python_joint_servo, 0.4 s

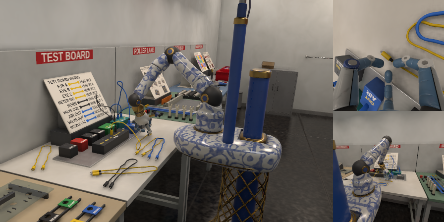R joints 28 51 38 114 -73 65 -20, 451 -112 34, -11 -52 -85, 16 83 -53, 23, tips 0 -20 132, 17 10 133, -17 10 133. Torso joints 587. Base. Camera -190 1457 597, 31 -92 -25, -94 -33 5
arm.servo_j([0.496, 0.889, 0.668, 1.983, -1.270, 1.137, -0.347])
arm.gripper.move(0.023)
arm.move_thumb(0.000, -0.020, 0.132)
arm.move_index(0.017, 0.010, 0.133)
arm.move_middle(-0.017, 0.010, 0.133)
torso.move(0.587)
base.move(0.000, 0.000, 0.000)

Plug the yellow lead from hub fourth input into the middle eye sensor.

arm.servo_j([0.506, 0.948, 0.633, 1.983, -1.353, 1.103, -0.318])
arm.gripper.move(0.025)
arm.move_thumb(0.000, -0.021, 0.133)
arm.move_index(0.018, 0.010, 0.132)
arm.move_middle(-0.017, 0.010, 0.132)
torso.move(0.588)
